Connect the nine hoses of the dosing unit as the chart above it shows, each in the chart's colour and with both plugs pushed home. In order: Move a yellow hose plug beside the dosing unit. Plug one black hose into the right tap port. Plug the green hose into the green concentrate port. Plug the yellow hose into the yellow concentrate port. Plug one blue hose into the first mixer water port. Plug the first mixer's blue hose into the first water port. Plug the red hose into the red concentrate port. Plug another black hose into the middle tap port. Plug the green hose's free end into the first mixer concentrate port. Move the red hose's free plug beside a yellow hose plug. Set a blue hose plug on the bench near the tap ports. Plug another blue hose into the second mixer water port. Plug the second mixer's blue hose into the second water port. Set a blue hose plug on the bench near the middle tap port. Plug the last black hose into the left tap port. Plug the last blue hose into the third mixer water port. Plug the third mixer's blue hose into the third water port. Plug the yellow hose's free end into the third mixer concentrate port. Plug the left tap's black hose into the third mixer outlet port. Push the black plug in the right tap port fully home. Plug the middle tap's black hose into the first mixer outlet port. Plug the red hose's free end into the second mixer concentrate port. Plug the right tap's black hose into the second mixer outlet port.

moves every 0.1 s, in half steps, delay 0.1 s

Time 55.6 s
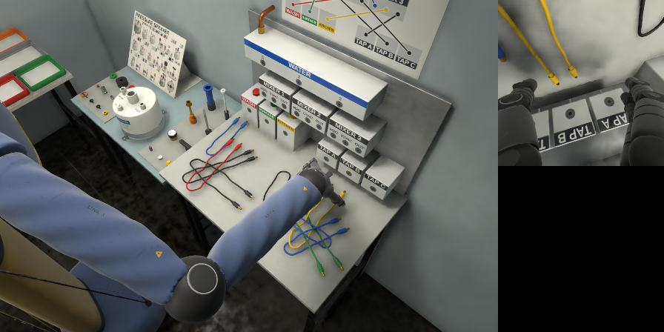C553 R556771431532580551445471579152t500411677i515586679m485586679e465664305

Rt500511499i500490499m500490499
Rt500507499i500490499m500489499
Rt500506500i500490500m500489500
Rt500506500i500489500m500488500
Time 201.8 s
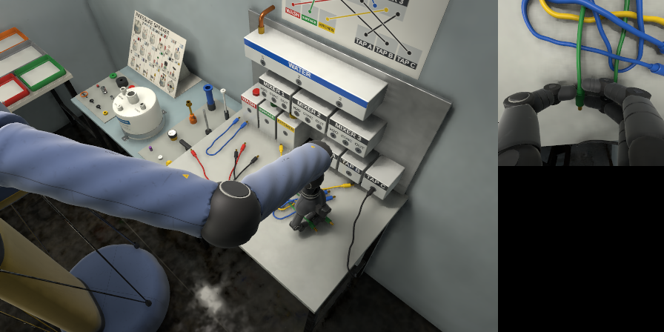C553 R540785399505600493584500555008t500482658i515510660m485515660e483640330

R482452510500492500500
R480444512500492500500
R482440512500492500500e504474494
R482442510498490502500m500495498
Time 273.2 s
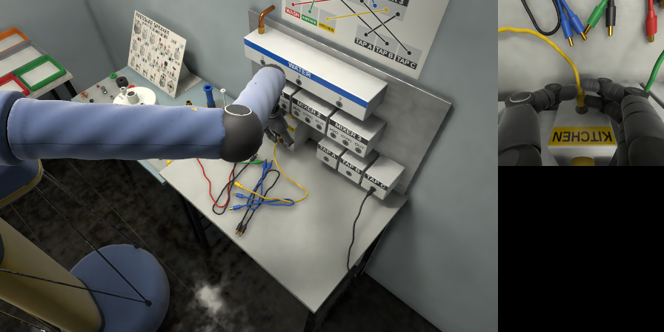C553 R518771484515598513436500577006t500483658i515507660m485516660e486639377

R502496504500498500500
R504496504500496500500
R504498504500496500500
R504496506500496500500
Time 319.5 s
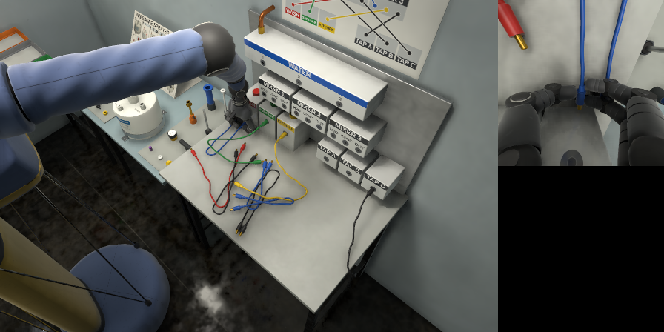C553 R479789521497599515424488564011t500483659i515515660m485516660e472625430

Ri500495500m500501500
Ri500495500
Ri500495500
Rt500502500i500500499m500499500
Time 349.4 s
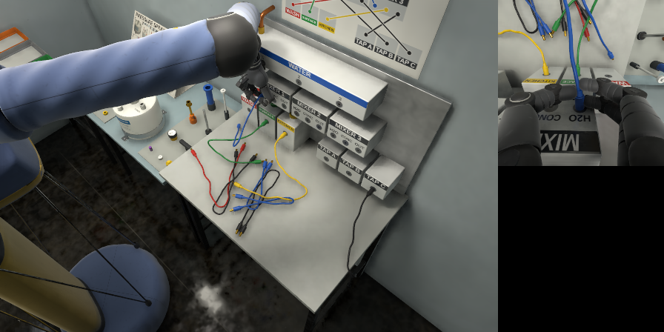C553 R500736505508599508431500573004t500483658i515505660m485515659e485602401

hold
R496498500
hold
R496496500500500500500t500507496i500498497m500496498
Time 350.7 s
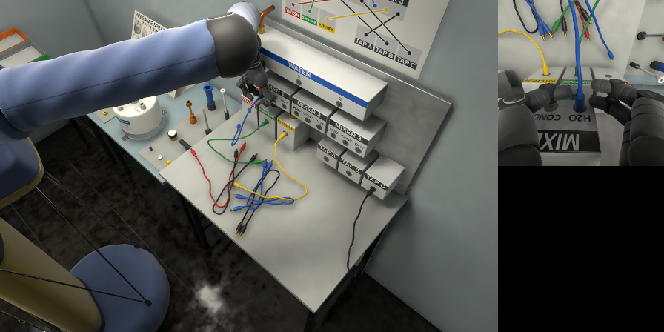C553 R500736505508599508431500572027t500475659i515524660m485524660e485602401

R486478492500498498500
R482468490
R478460490
R464458497
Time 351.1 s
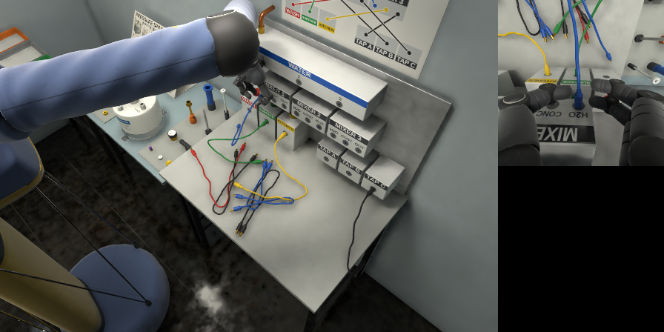C553 R497732503509599508430500572027t500475659i515524660m485524660e485600399

R450462505500498500500
R440474517500488500500
R436486523498478502500e491488530
R440500525498472502500
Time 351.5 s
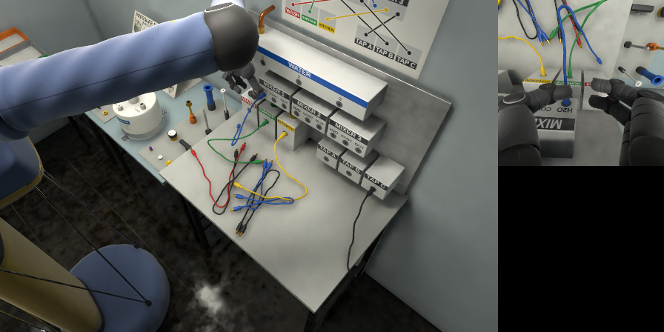C553 R487725505508599509426500568027t500475659i515524660m485524660e485596398

R451506527498470500500
R458508523498472500500
R464506519500478500500
R472506513500484500500
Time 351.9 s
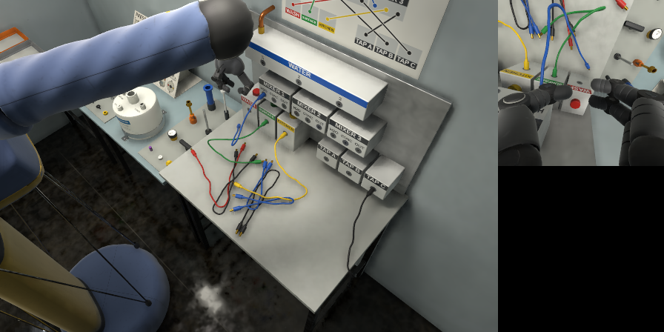C553 R477727510506599509414501551027t500475659i515524660m485524660e483595405

R478504508500488500500
R488500506
R494498502500498500500
hold
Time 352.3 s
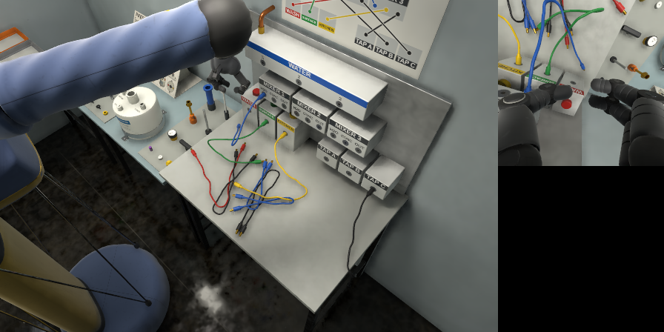C553 R474728512506599509411501545027t500475659i515524660m485524660e482595407

hold
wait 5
R494506502498496500500t500502500i500497500m500498500
R492516502496494500500t500504499i500499500m500499500
R490528502492490498500t500502500i500498500m500498500
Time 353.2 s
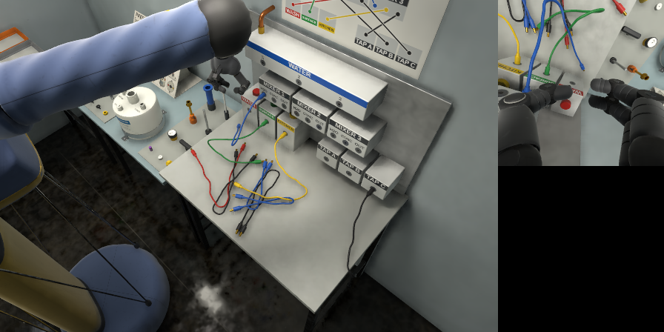C553 R474729512505600508410501543025t500476659i515523660m485523660e482596408

R490538504490486498500t500502499e487516540
R488550506490482496500t500503499i500498499m500497499
R488558504488480496500t500505498i500497499m500496499
R488564504486480494500t500499500i500500501m500500501
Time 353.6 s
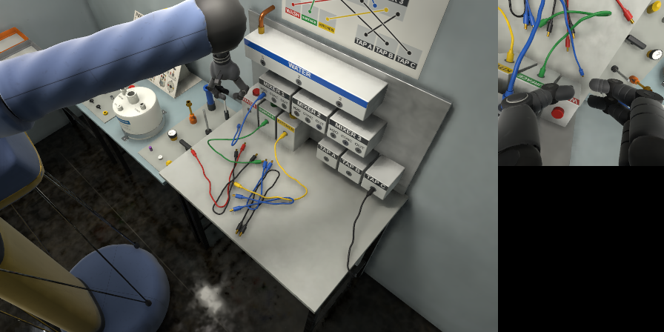C553 R472739512506600502406505533020t500479658i515522659m485521660e480599415

R490564506486480494500t500497501m500501501e469536569
R490562506486482494500i500501501
R492562506488482494500
R494564506488484492500
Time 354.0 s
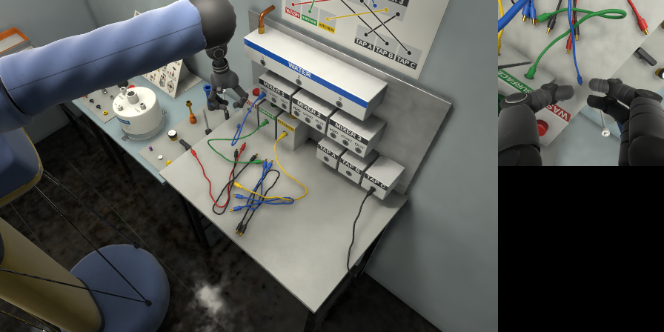C553 R471753513509599492402511518021t500477658i515521660m485521660e474606429

R498564508488486492500
R498562510488486494500e457548565
R498560510490486494500e461558555
R498552510492490492500e469568535
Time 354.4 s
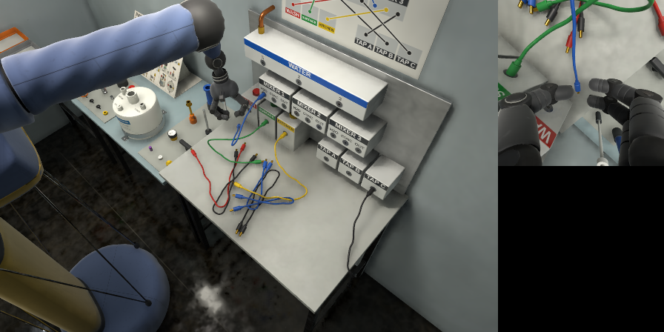C553 R471768515514598485401515506022t500477658i515521660m485521660e466615441

R500546504492492494500
R500534504494494496500
R500520506496494496500
R496510502
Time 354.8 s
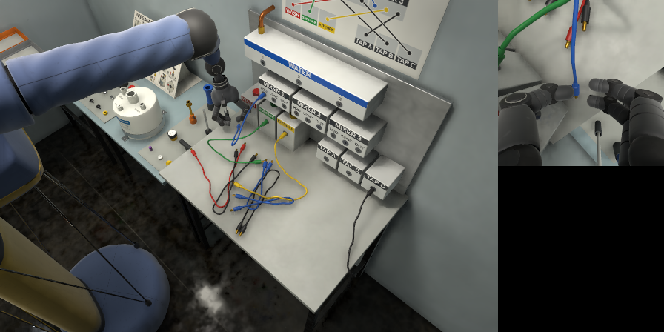C553 R472777516518596481402519500022t500477658i515521660m485521660e460626447

hold
hold
hold
hold
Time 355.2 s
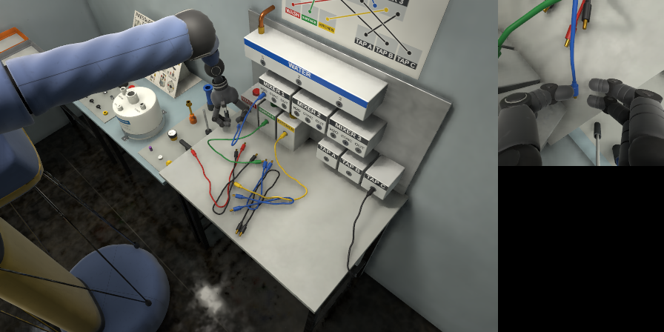C553 R472778516519596480402519498022t500477658i515521660m485521660e459627449

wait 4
R500500500
R504506502
R508510502
R510512504500498498500
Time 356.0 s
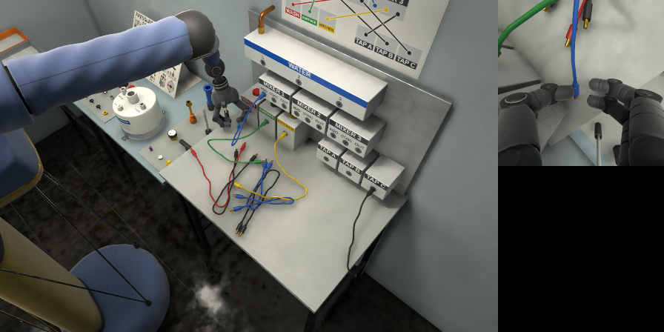C553 R472779517519596480402519498022t500477658i515521660m485521660e459628449

R512512504
R510514502
R508518500
R504520498e496536496
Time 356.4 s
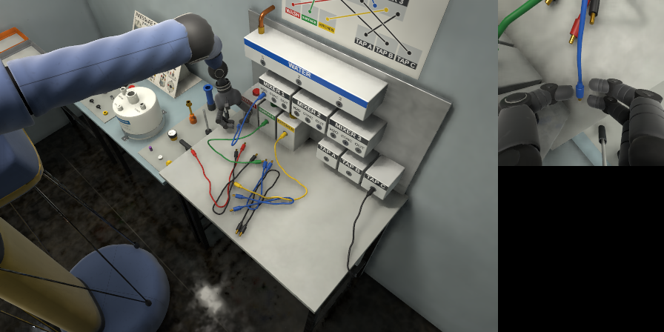C553 R475782517520596480402520498021t500477658i515521660m485521660e457630450

R504518498500498500500
R504512498e498532492
hold
hold
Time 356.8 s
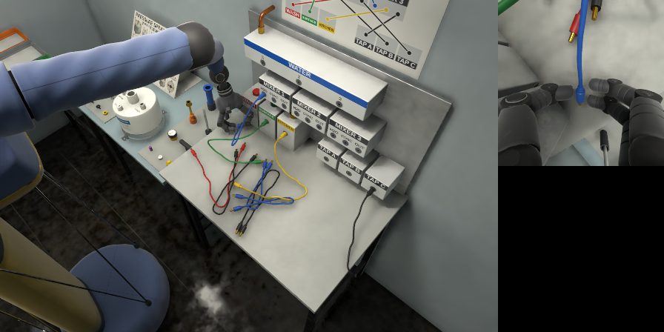C553 R476786517521596481402521498021t500478658i515521660m485521660e458635448

Rt500499501
R500498500
Rt500498501
R500502500t500499500e492518502
R500506502
hold
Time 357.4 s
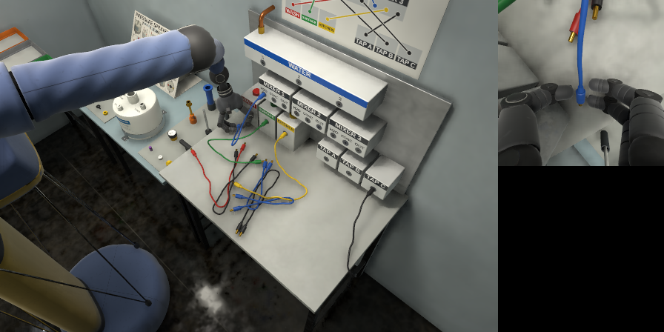C553 R476786517521596482402521498022t500477659i515521660m485521660e458637447

R500500502
hold
hold
Rt500505500i500495500m500495500
hold
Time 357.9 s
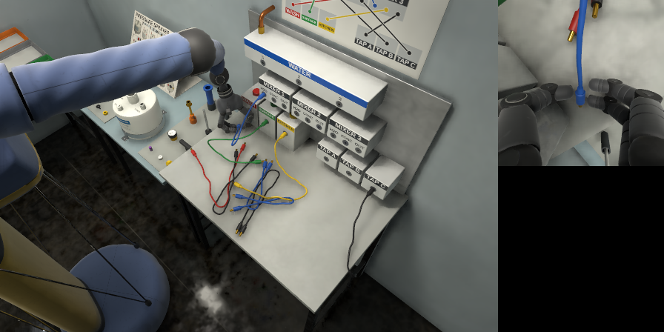C553 R477787516522596482402522498022t500477659i515521660m485521660e458638447

Rt500505500i500495500m500495500
Rt500504500i500495500m500495500
Rt500498500i500495500m500500499
Ri500495500
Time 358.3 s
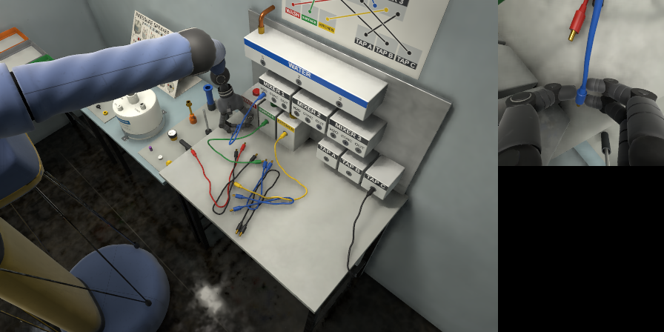C553 R477787517521596481402521497011t500483659i515515660m485516661e458638447

Ri500495499
Ri500494500
Rt500501499i500500499
Rt500503498i500500499m500499499
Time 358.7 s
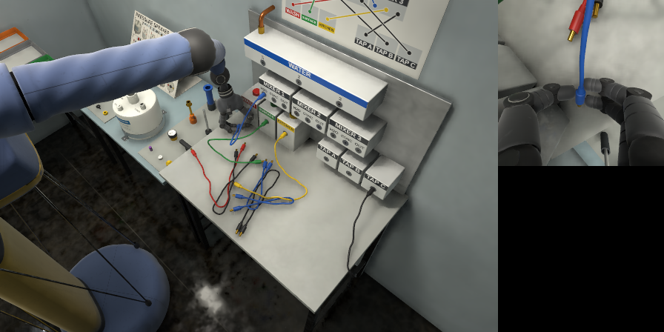C553 R477788517521596481402520497010t500481659i515510660m485517660e458638447

Rt500505497i500499498m500497499
Rt500504498
Rt500502499
Rt500502500m500497499
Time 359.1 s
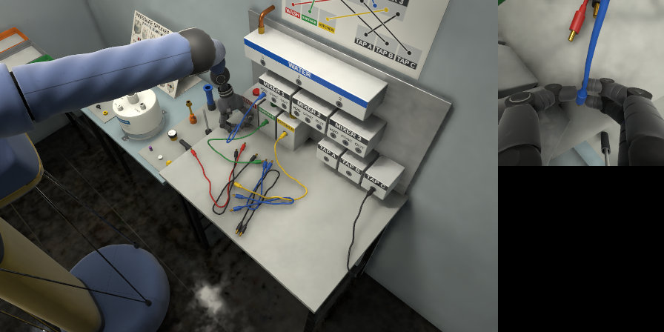C553 R477787517521596481402521497007t500484657i515510659m485517659e458638447

hold
Ri500498500
Rt500503499i500497499m500495498
R494498498t500505498i500495498m500494498
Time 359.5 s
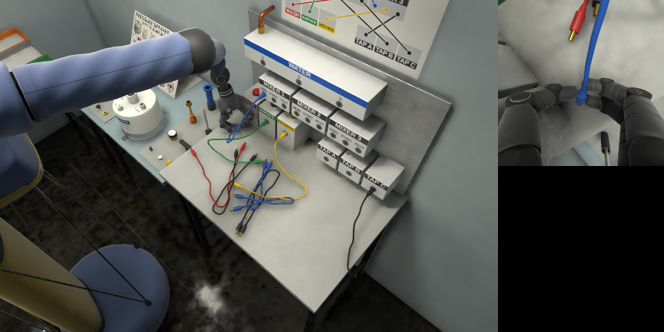C553 R477787517521596481402521497007t500484658i515510660m485517659e458638447

R492498496
R492498494t500505498m500494498
Rt500504498i500497499m500496499
hold
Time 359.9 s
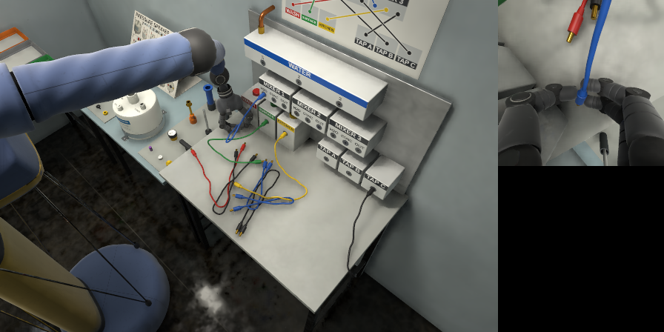C553 R476787516520596481402520497005t500484658i515508659m485515659e458638447

hold
hold
hold
R496496498
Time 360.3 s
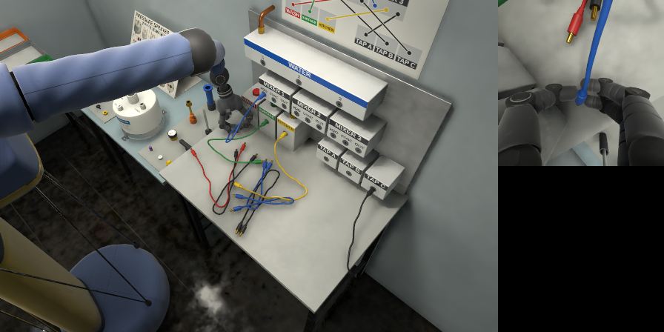C553 R476787516520596481402520497005t500484658i515508660m485516660e458638447

R496494498
R496490498
R496486498
R494484498
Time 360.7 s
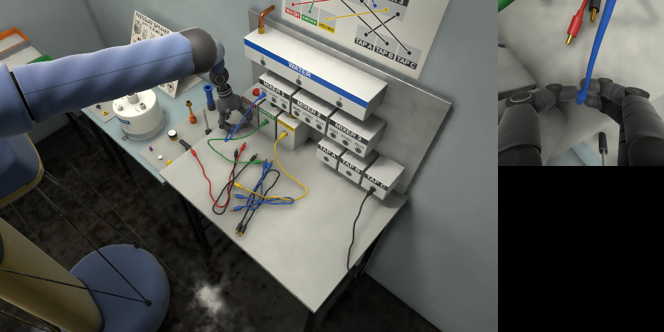C553 R476786515520596481402520497005t500484657i515507659m485516660e459637446

R494484498
R494486498
R496488498
R496490498
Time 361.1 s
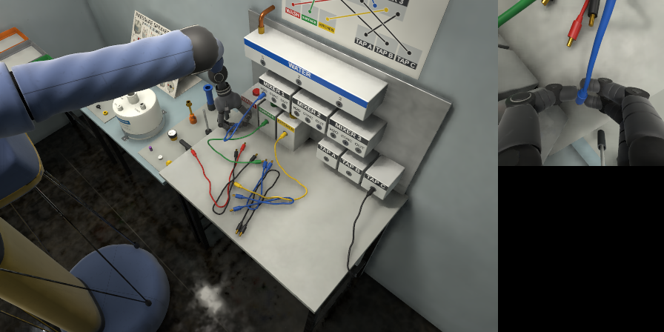C553 R475784515520596481402520497005t500484657i515507659m485516660e460635445

R496490496
hold
hold
hold
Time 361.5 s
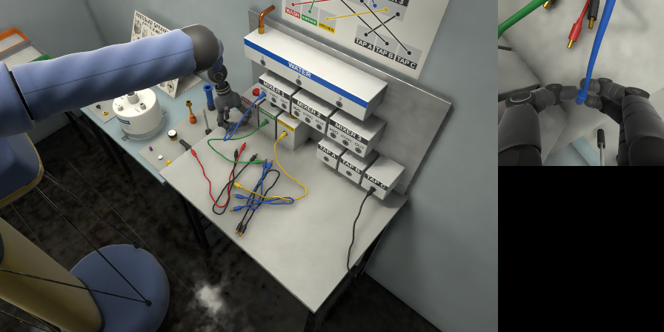C553 R475783515520596481402520497005t500484657i515507659m485516660e460634445

hold
R496488498502502502500
R494478498506504502500
R494466494510506502500
R492458494512508504500
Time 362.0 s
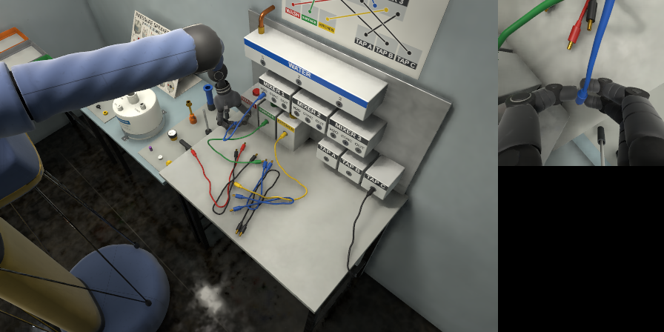C553 R474780514519597483402519499005t500484657i515507659m485516660e462633442

R492446492516510506500t500505499m500494498
R488440492520512506500
R488436492520514506500t500505498
R488432494520514506500i500497499m500493497
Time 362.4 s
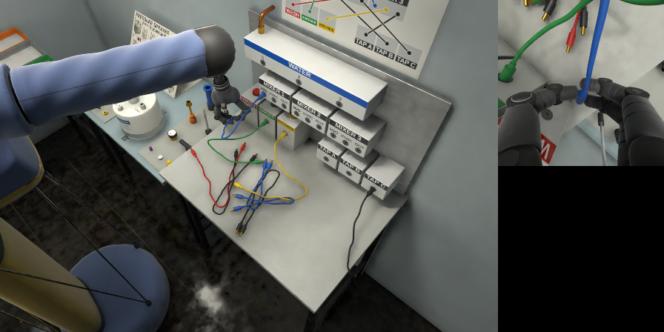C553 R472769513515599494402516509004t500485658i515507659m485516660e472626430

R490434492520512504500t500506497i500497498
R494434490520512504500m500492496
R498432490518512504500t500505498i500498499m500493497
R500432488516512502500t500505497m500493496e525470438
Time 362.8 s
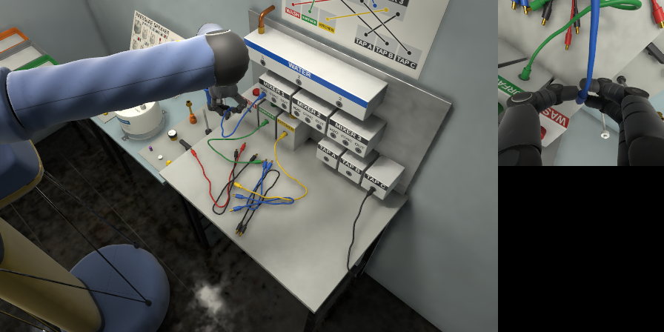C553 R471755512513599507403511521003t500485658i515507659m485516660e480620414

R500434488516512500500
R500434490516512500500t500504498i500499499m500494497
R498434490516510500500
R498434492516510500500
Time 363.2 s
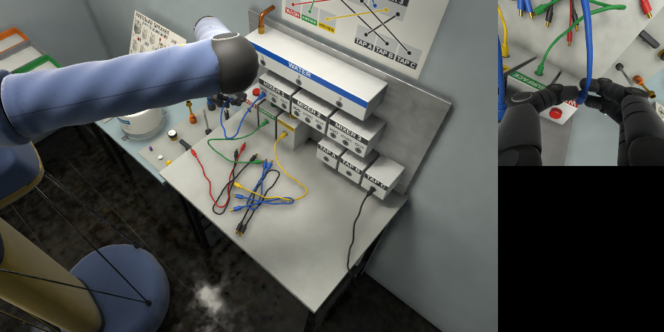C553 R472742509514597518405508530003t500486658i515507659m485516660e485613401

R500436490516512500500e513478444
R500438490516512498500t500503498
R500436490516512498500
R502434490516512498500
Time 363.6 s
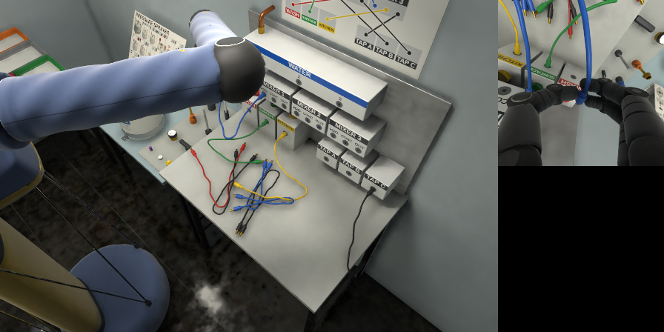C553 R472728508518594528408505539004t500485658i515507659m485516660e488608389

R512440486516512496500e507480444
R520446482516512496500
R530448479514512496500
R538450477512512496500
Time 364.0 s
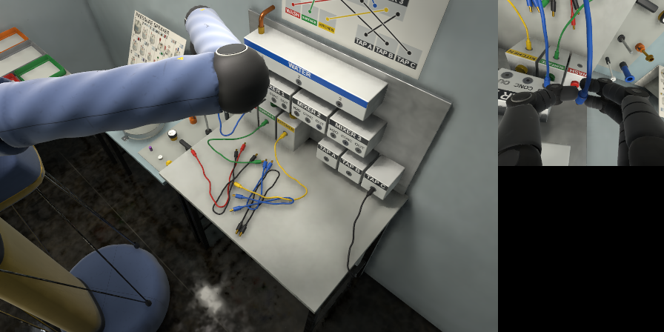C553 R476716504523590537412503548004t500485658i515507659m485516660e489604377

R540456477512512496500
R540458479512510496500
R542458481512510494500
R544458483512510494500e501492450
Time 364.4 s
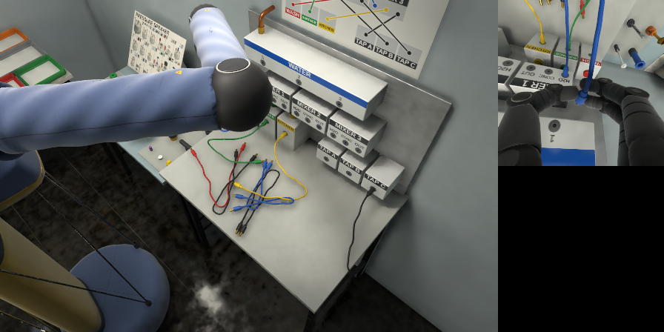C553 R485707500529586543416501555004t500485657i515507659m485516660e490602365

R540468491510508496500
R534478501506506496500
R522492510502504498500t500504498
R516490514t500504499i500499500
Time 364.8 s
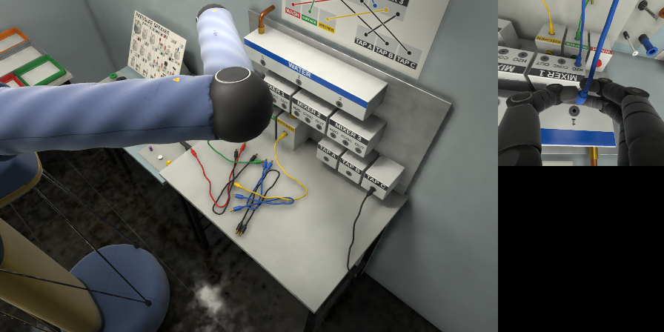C553 R494702499534582546419500559004t500485657i515507659m485516660e490600357

R506496510
hold
hold
hold
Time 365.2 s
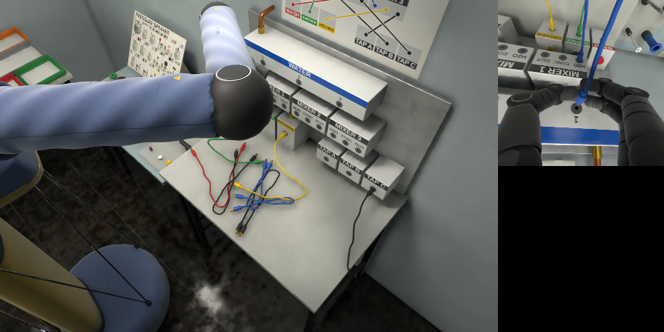C553 R496701500534582546420500560004t500485658i515507660m485516660e490601358

hold
hold
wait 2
R498496502
R500494504498498500500
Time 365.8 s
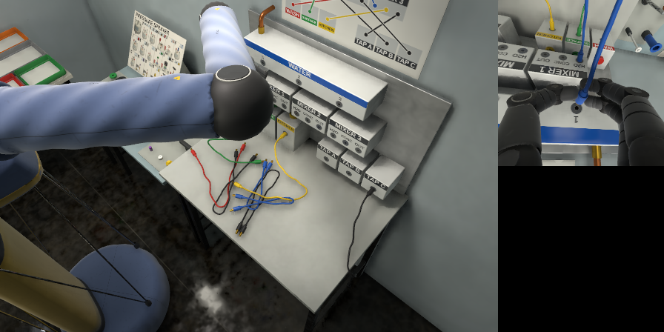C553 R496701500534582546420500560004t500485658i515507660m485516660e490601358

R504494508498496500500
R506494510496494502500
R506494512496494502500
R506494512496494502500
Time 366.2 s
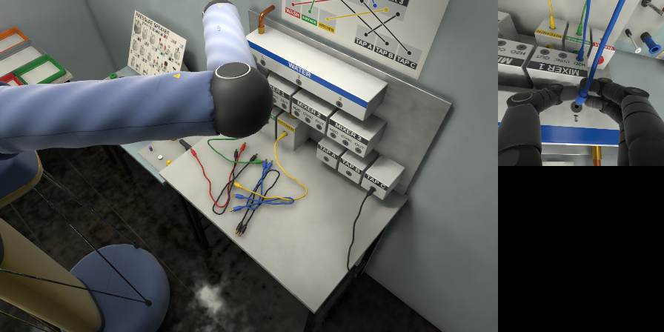C553 R498701502532583546418500557004t500485658i515507660m485516660e490600360

R506496508
R502496504498498500500
hold
R496496500500498500500
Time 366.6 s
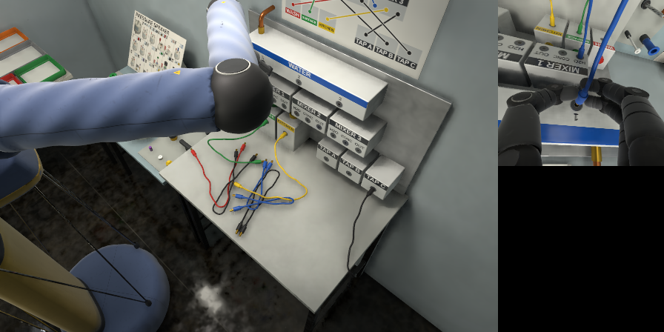C553 R499701504530584545416501555004t500485658i515507660m485516660e490600361

R496496500
hold
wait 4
R498496500
R500496500
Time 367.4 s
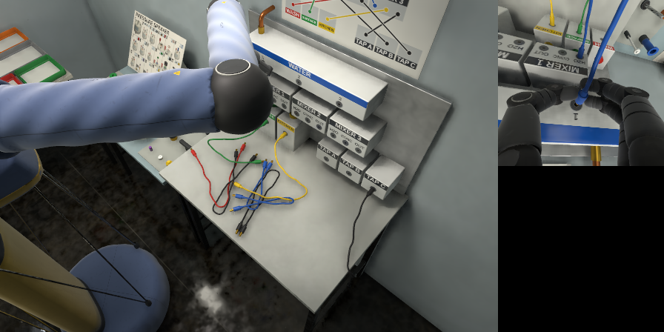C553 R499701504530584545416500554004t500485658i515507660m485516660e490600361

R502498502
R502498504
R502496506
R502496506
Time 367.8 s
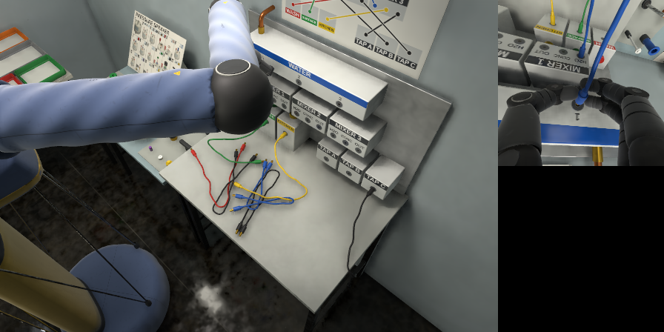C553 R500701504530584545416500554004t500485658i515507660m485516660e490600361

R502496504
R500496504
R500496504
R500496506t500504498i500497498m500493497
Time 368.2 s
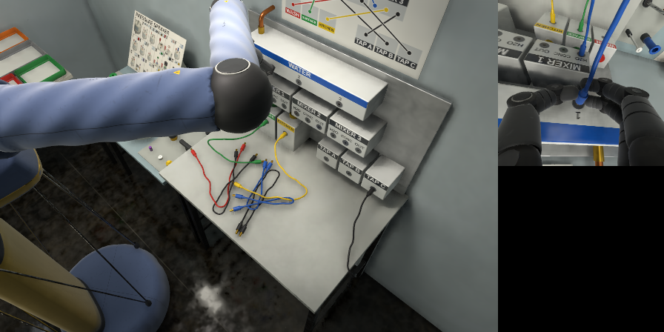C553 R501701505530584545416500554004t500485658i515508660m485516660e490600362

R502496506t500505497e500496508
R502496506i500496497m500492496
R502496506
R502498506t500506497m500491496
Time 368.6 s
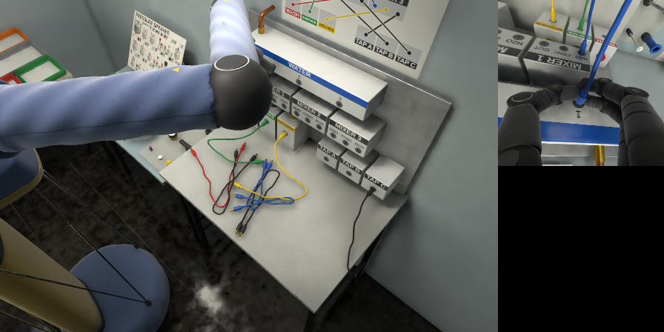C553 R502700506530584545416500554003t500486657i515506659m485516660e490599363

R500498506i500497499
hold
hold
hold
Rt500504499i500498499m500493498
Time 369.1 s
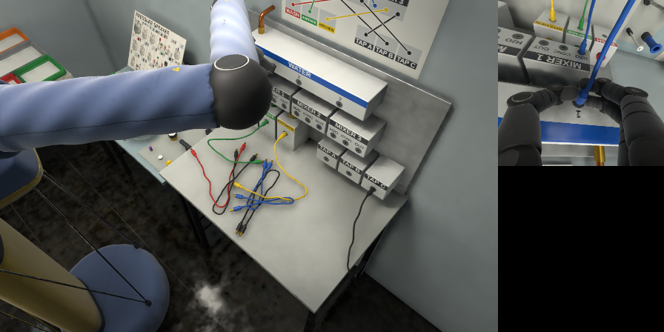C553 R502701506530584545416500554002t500486657i515506659m485516659e490599363

R498496502t500501500i500499500m500498500
Rt500499500i500501500m500501500
R498498500t500498500i500502500m500502500
Rt500497499i500504499m500503499
